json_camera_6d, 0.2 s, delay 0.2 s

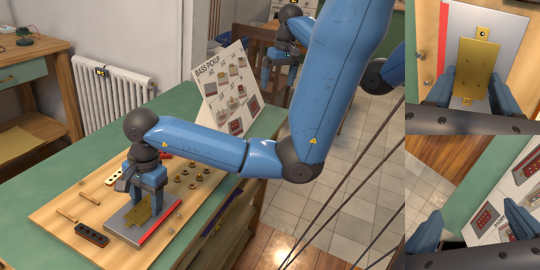R 261 -181 1065, -5 84 54, -95 12 -28, 94. L -136 169 743, -5 84 54, -86 -31 40, 52. Base. Camera 598, 5 -84 -54
{"right": {"position": [0.261, -0.181, 1.065], "rotation": [0.305, 0.529, -0.792, -0.951, 0.123, -0.284], "gripper": 0.094}, "left": {"position": [-0.136, 0.169, 0.743], "rotation": [-0.506, 0.444, -0.739, -0.861, -0.313, 0.402], "gripper": 0.052}, "base": [0.000, 0.000, 0.000]}

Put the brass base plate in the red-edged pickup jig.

{"right": {"position": [0.261, -0.181, 1.065], "rotation": [0.305, 0.529, -0.792, -0.951, 0.123, -0.284], "gripper": 0.094}, "left": {"position": [-0.136, 0.171, 0.745], "rotation": [-0.505, 0.444, -0.740, -0.861, -0.313, 0.401], "gripper": 0.041}, "base": [0.000, 0.000, 0.000]}
